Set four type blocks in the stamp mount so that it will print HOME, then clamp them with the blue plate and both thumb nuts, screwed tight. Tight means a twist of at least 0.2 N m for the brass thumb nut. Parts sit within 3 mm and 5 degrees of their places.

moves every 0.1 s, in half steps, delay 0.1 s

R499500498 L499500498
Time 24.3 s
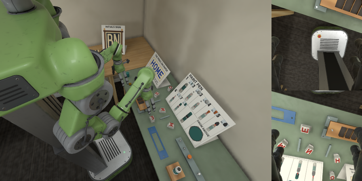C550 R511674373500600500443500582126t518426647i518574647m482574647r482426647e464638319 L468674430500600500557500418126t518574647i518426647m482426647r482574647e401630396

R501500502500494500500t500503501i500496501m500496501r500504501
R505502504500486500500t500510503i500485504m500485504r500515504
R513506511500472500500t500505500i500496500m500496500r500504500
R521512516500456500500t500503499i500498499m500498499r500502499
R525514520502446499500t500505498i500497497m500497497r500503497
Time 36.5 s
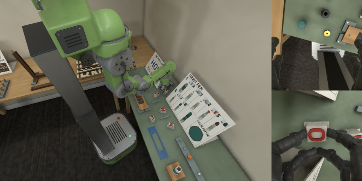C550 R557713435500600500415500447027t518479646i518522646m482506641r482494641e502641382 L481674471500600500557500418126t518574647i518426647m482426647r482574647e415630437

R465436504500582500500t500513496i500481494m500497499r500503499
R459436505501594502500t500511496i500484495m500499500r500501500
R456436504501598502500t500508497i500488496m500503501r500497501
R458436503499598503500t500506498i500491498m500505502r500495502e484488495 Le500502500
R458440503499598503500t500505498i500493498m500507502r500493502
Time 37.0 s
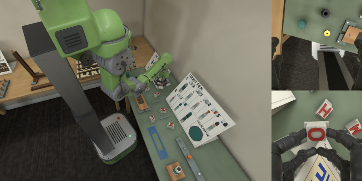C550 R547696436501600501403501524028t518478646i518522646m482508642r482492642e496641379 L481674471500600500557500418126t518574647i518426647m482426647r482574647e415630437

R458452503499600503500t500505499
R456468504499600503500t500506499i500491498m500502501r500498501
R459488505499598503500t500510497i500487496m500496498r500505498
R458508503498598501500t500512496i500484495m500492497r500508497
R458524503500598500500t500511496i500485495m500494498r500506498
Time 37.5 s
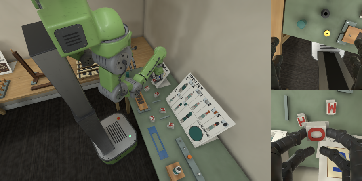C550 R536687437500600500461500592028t518478647i518522646m482511643r482489643e491641378 L481674471500600500557500418126t518574647i518426647m482426647r482574647e415630437

R458532503501598502500t500510497i500486496m500498500r500502500
R458534503501598502500t500508498i500488497m500502502r500498502
R458534503500598500500t500507499i500490498m500504502r500496502
R460534502500596500500t500505499i500492498m500505502r500495502
R463530503503588501500t500504499i500493499m500506502r500494502
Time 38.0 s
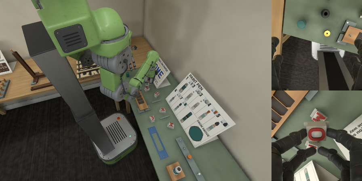C550 R525696438501600499550500587029t518478647i518523647m482510644r482490644e486648374 L481674471500600500557500418126t518574647i518426647m482426647r482574647e415630437

R471522502503566501500i500494499r500495502
R482514501500542500500t500503499i500495499m500504501r500495501
R490506499500522500500i500496499m500503501
Rm500503501r500497500
R499498498t500503499
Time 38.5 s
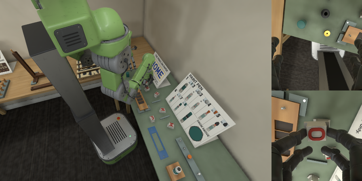C550 R520701439500600500583500556030t518478647i518523647m482516646r482484646e484651372 L481674471500600500557500418126t518574647i518426647m482426647r482574647e415630437

Ri500496499m500502500
Ri500495499m500500499r500501500 B499500499
Rt500505499i500493498m500498499r500503500 B493502490
Rt500506498i500491497m500495499r500505499 B483504473
Rt500507498i500490497m500495499r500505499 B471507456
Rt500506498i500491497m500497499r500502499 B463510444
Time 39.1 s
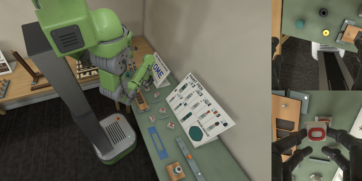C550 R519701435500600500585500553029t518478647i518523647m482516645r482485646e480651369 L482675469499600500554500416126t518574647i518426647m482426647r482574647e413630436

Rt500505499i500493498m500501500r500499500 B461511440
Rt500504499i500494499m500503501r500497501 B464510444
Rt500503499i500495499m500504501r500496501 B470508455
Ri500496499 B481505471
Rt500503499i500496499m500503501r500497501
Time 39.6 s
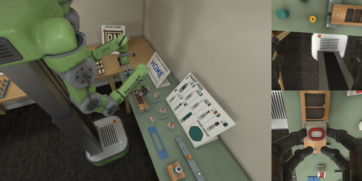C550 R506700410501600500594499535029t518478647i518523647m482515645r482485646e456651354 L476674450500600500536500407126t518574647i518426647m482426647r482574647e405630433

Rm500501500r500499500
Rt500505499i500493498m500498500r500502500
Ri500491498m500496499r500504499
Rt500506498i500491497
Rt500505499i500493498m500499500r500501500
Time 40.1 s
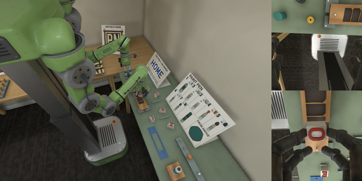C550 R507701409500600500594500533029t518478647i518523647m482516646r482484646e454651353 L478674450500600500534500406126t518574647i518426647m482426647r482574647e404630433

Rt500504498i500494498m500502500r500498500
Rt500503499i500495499
Ri500496499m500503501r500497501
Rt500504499i500495498m500501500r500499500
R499504498t500507498i500490497m500496499r500504499
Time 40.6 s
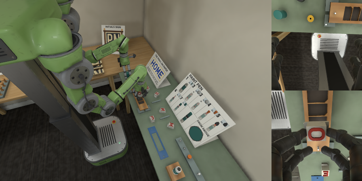C550 R506701408500600500594500533030t518477647i518523647m482516645r482484646e454651353 L477674450500600500534500406126t518574647i518426647m482426647r482574647e404630433

R499518498r500505498
R499532498t500508497i500489497m500495498r500505498
R502540496t500507498i500490497m500498499r500502499
R502536496t500506498i500491498m500501500r500499500
R502518499m500501501
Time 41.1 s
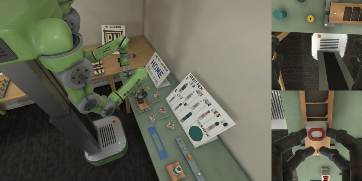C550 R506707408500600499594500533028t518478647i518522647m482512644r482488644e454652353 L477674450500600500534500406126t518574647i518426647m482426647r482574647e404630433

Ri500492498
Ri500491497
R496498498
hold
hold
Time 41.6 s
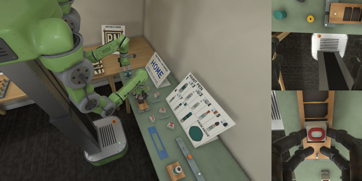C550 R507709408500600500594500533029t518478647i518522647m482513645r482487644e454652353 L477674450500600500534500406126t518574647i518426647m482426647r482574647e404630433

R500502500
R498508501
R497512499
R497516499500502500500
R497518499
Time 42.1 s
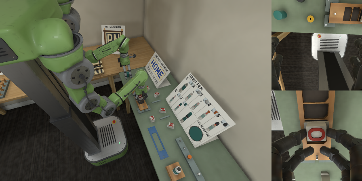C550 R507711408500600500594500533029t518478647i518522647m482513645r482487644e454652353 L477674450500600500534500406126t518574647i518426647m482426647r482574647e404630433

R497516499
R499510498
R499508498m500499499r500501500
hold
Rt500507498i500490497
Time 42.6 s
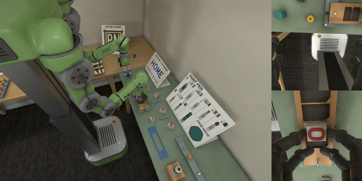C550 R507715408500600500595500533029t518478647i518522647m482513645r482487644e454652353 L477674450500600500534500406126t518574647i518426647m482426647r482574647e404630433

Rm500499500r500502500
hold
Rr500501500
Rt500503499i500496499
Rt500499500i500501500m500501500r500499500
Rm500502500r500498500
Rt500498500i500502500m500503500r500497500
Rt500498500i500502500m500503500r500496500
Rt500496500i500504500m500505500r500495500
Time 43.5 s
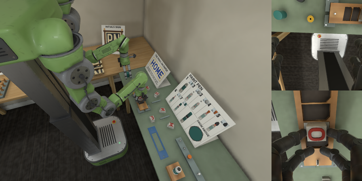C550 R507715408500600500595500533033t518476647i518524647m482513644r482487644e453652353 L477674450500600500534500406126t518574647i518426647m482426647r482574647e404630433

Rt500491500i500509500m500515502r500485502
Rt500489500i500511500m500519502r500481502
Rt500492500i500508500m500517502r500483502
Ri500504500
hold
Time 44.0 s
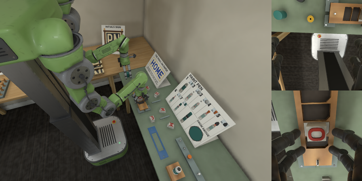C550 R507715408500600500595500533054t518465647i518535647m482532646r482468646e453652353 L477674450500600500534500406126t518574647i518426647m482426647r482574647e404630433

Rm500502500r500498500 Lt500499500i500501500m500501500r500499500
R500494500 L503504498500492500500t500496501i500505502m500505502r500495502
R499484498m500501500 L514512497500482500500t500499500i500501500m500501500r500499500
R501466493 L529526495500466500500t500496500i500504500m500504500r500496500
R504452482 L544538496500448500500t500495499i500504499m500504499r500496499
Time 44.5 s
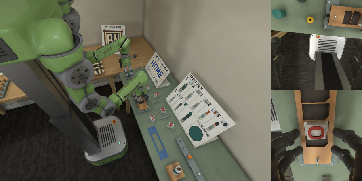C550 R507713408500600500595500533055t518464647i518535647m482535646r482465647e454652353 L479676449500600500543500410126t518572647i518429647m482429647r482571647e406631434

R511456459 L553546495502438499500t500490499i500509499m500509499r500491499
R521470431 L556550494502434499500t500493501i500504501m500504501r500496501
R527486406 L558552493501430497500t500491502i500515503m500515503r500485503
R530496391 L560550492501430497500t500502500i500502500m500502500r500498500
R532500386 L560550492501430497500t500498499i500507499m500507499r500493499
